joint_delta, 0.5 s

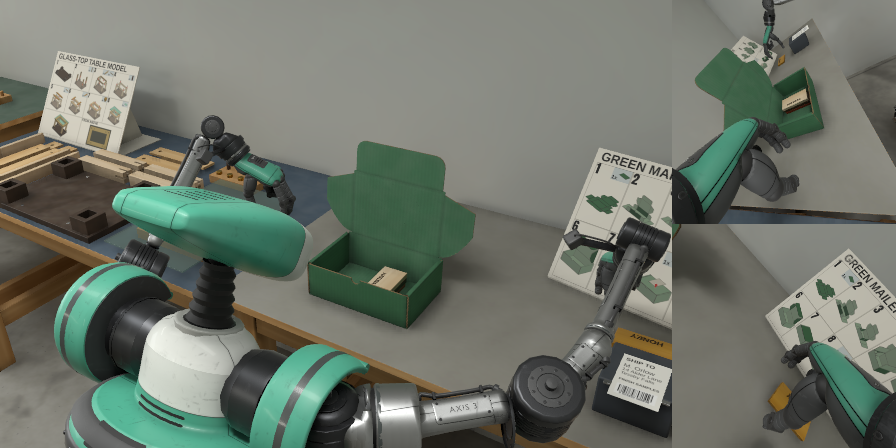R joints 114 56 -66 56 89 -77 -19, 701 -441 895, -1 2 -100, 95 31 -1, 80, tips 15 -1 124, 24 94 126, 7 94 126, -10 40 66, -21 39 59. L joints 85 40 -14 89 88 -111 -31, 574 248 946, 2 -7 -100, -36 93 -7, 41, tips 15 -18 124, 24 -75 125, 7 -75 126, -10 -40 66, -22 -39 60. Torso joints 75. Base. Camera -417 -610 1629, 72 50 -48, 56 -83 -2

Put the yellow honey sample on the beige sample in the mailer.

R536410490264406550513501t500500500i500501500m500501500r500500500l500500499 L500500500500500500500501t500500500i500500500m500500500r500499500l500501499 B500500500
